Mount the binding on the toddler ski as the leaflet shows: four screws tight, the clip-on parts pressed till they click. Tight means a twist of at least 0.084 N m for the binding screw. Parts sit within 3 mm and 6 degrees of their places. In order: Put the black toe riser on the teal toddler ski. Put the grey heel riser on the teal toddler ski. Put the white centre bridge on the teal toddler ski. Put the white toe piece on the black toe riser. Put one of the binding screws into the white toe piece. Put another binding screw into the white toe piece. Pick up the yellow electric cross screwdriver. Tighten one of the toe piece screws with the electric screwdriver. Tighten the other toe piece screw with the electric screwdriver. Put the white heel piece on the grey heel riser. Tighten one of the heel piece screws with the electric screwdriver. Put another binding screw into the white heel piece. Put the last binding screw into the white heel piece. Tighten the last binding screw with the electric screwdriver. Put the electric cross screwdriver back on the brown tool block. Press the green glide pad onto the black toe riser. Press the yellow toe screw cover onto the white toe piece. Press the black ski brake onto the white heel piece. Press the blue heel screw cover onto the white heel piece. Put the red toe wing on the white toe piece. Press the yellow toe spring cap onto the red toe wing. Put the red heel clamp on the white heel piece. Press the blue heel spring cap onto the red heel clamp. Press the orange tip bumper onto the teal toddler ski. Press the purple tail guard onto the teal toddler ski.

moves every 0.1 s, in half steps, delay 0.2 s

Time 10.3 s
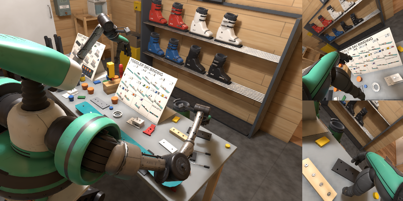C534 R578689473499600501543500590075t515502624i524592625m506593625r490540566l479539560e530649376 L472603508501600500453500412096t515512623i521394624m504394625r487393622l472396602e405617472

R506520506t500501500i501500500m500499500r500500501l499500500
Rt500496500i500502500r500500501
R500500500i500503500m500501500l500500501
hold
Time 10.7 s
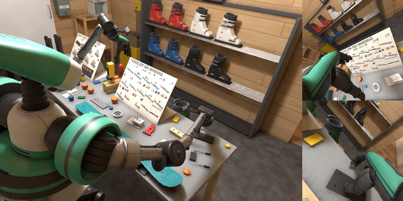C534 R583696478499600502543499590059t515512624i524585625m506587625r490540565l479539559e528645385 L472604508501600500453500412096t515512623i521394624m504394625r487393622l472396602e405617472

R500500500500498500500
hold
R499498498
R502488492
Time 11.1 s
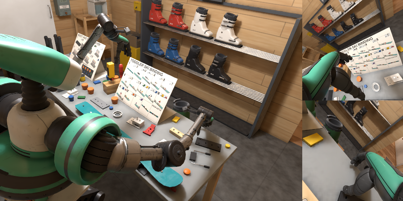C534 R583696478500600502542498591068t515505624i524588625m506588625r490540566l479539560e528646385 L472604508501600500453500412096t515512623i521394624m504394625r487393622l472396602e404617472

R508478479
R520482449500498500500
R530494424500494500500
R534502412500494500500
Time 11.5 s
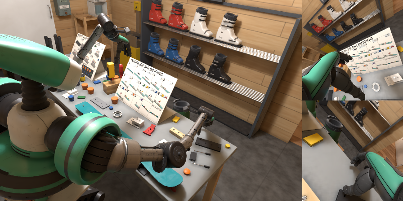C534 R584694477500600502542498591068t515505624i524588625m506588625r490540566l479539560e529646383 L472604508501600500453500412096t515512623i521394624m504394625r487393622l472396602e405617472

R532502416500494500500
R522510438
R512520466
R504518488
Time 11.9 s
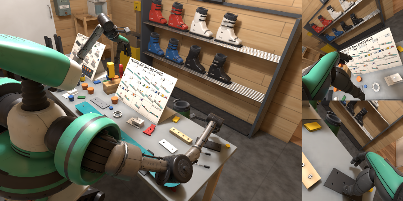C534 R590694460500600502539498592068t515505624i524588625m506588625r490540566l479539560e533648369 L472603508501600500453500412096t515512623i521394624m504394625r487393622l472396602e405617472

R502508496
hold
hold
hold
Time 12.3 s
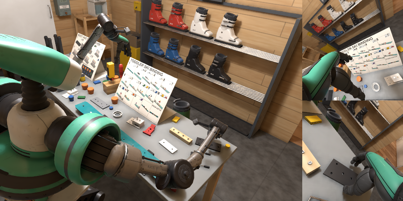C534 R592697456500600502538498593068t515505624i524588625m506588625r490540566l479539560e533649366 L472604508501600500453500412096t515512623i521394624m504394625r487393622l472396602e404617472

R498504501
R499508503499500498500
R499510503
R499510503
